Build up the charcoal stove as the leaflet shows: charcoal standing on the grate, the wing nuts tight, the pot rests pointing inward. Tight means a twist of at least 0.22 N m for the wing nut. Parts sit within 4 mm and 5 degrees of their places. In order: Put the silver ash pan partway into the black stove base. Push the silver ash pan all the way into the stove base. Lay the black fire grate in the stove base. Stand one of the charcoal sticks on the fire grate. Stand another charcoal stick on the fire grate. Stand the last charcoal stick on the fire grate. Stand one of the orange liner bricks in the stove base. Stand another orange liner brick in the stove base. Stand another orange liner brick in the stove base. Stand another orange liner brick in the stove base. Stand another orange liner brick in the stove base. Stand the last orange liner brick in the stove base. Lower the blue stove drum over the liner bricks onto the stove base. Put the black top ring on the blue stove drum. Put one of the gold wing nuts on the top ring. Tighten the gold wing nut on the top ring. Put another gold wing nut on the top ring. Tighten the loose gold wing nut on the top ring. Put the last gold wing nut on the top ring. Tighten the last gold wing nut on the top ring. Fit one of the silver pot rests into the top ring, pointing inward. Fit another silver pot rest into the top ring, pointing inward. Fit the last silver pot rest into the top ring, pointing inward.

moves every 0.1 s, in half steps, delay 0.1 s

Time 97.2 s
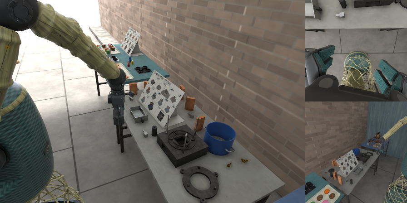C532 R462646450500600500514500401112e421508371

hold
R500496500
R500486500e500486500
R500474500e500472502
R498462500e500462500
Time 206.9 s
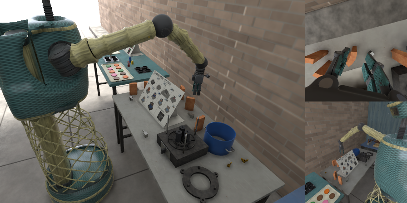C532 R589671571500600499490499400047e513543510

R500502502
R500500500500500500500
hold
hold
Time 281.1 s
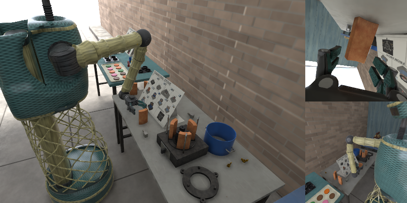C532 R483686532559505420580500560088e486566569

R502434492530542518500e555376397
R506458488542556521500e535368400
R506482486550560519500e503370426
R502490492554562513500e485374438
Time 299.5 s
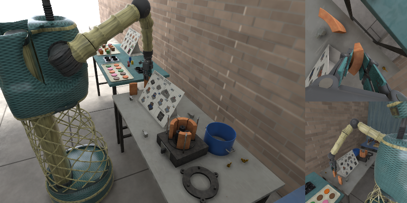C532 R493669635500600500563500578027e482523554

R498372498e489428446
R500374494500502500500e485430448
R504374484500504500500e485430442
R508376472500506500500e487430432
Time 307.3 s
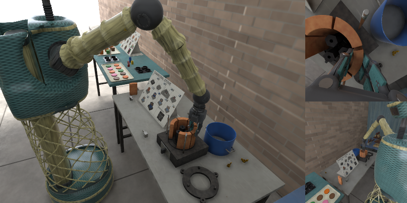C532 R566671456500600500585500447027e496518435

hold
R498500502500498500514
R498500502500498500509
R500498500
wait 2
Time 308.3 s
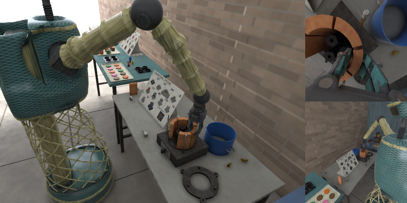C532 R566669456500600500585500448036e494515434

R492418512500498500515
R479412536500486500500e456446497
R463418563500474500500e456444507
R447444585498466500500e468452522
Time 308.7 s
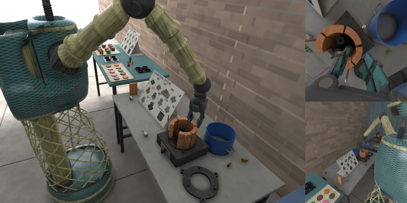C532 R563652462501600500589500454051e485503435

R439470597498462502500e482464530
R437490603500458502500
R439498603500458502500
R437502603502458502500
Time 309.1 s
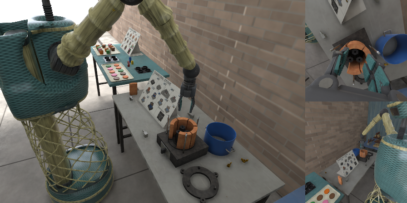C532 R551646480501600499598499478051e482498440

R435504605502458502500
R434508607500456500500
R436510607500458500500e513496554
R437510605502458502500e513500548
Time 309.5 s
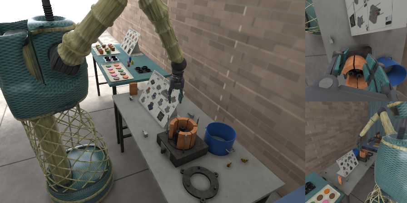C532 R537647503500600499599500510051e483494453

R437510603502458502500e513502556
R437510603502458500500
R435512605502458500500
R435510605502458502500
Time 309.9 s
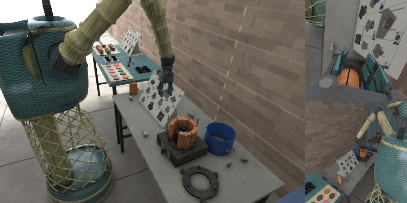C532 R523649525500600499591500541051e485493467

R435510605502458502500
R437510603502458502500
R437510605502458500500e511514572
R437508605502458500500e509516572
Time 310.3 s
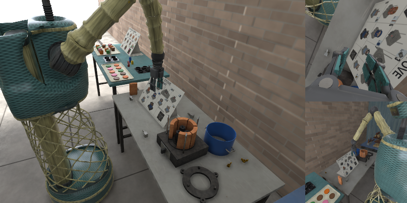C532 R509651548500600499573501568051e487494485

R437510605502458502500
R437510605502458502500
R437510605502458500500
R439510603502458500500
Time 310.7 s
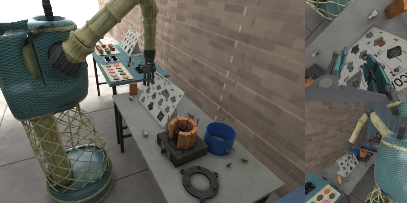C532 R495654571500600499548501588051e488498502

R439512605502458502500
R439520603502458502500e505540578
R439528603502460500500e503546584
R441532603502460500500
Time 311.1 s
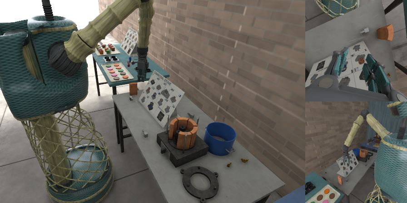C532 R482657593499600499518501598051e488504520

R441534599502460500500
R447534589502464500500
R455532579502470500500
R463530565502476500500
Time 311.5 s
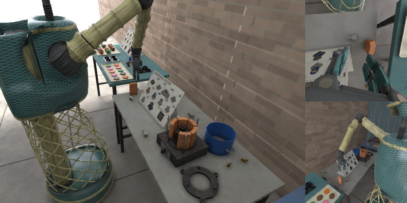C532 R469664615500600499488501599051e487515539

R473526550502480500500
R482520532502488500500
R490516516500494500500
R496508508500496500500
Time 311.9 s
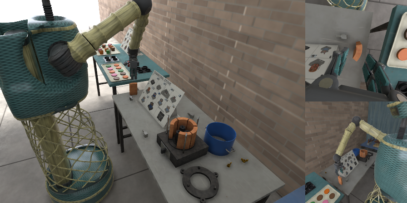C532 R462670626500600499473501596051e484523550

hold
hold
hold
hold
hold
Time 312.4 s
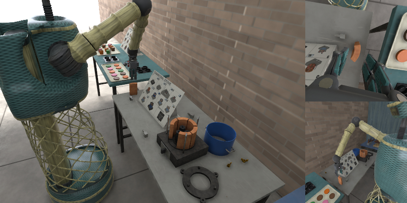C532 R462671627500600499472500596051e485523551

R500502498
R502502498
R502502498
hold
hold
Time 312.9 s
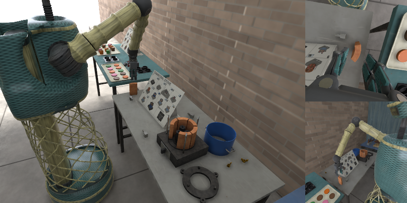C532 R462671627500600499472500596051e485523550

hold
R500514502e504512504
R500532502502500500500e504522514
R500550502e500528524
R500556502e498532528
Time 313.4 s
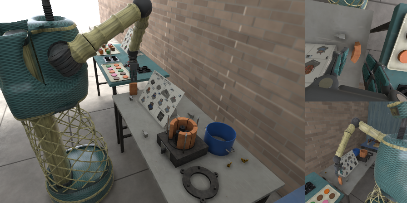C532 R462676627500600500472500596051e485528553

R498554500e498534526
R500544500e498528522
R500532500e498520516
R500520500500500498500e498514512
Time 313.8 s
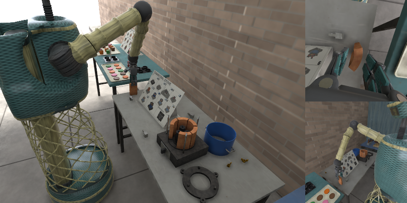C532 R462686627499600500472500596051e485533557

R500510500e498506506
hold
hold
R500498500500500500463
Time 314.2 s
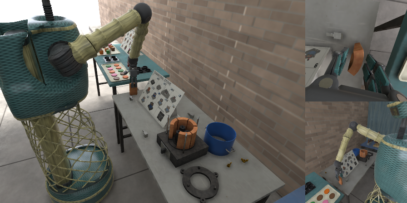C532 R462689627500600500472500596051e485535559

hold
hold
hold
hold
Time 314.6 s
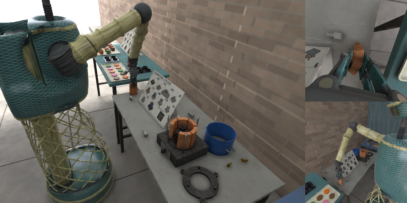C532 R462689627500600500472500596027e485535559

hold
R500482496500504500500
R504460488500510500500
R512440470500522500500
R521428448500538500500
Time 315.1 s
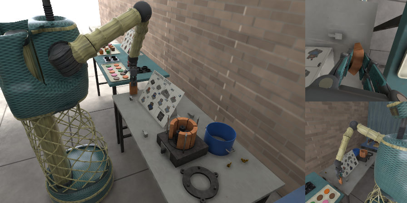C532 R463685626500600500475500597027e484531557

R531422430500552500500
R537422417500562500500
R539432407500570500500e487418424
R539444403498574502500e485426428
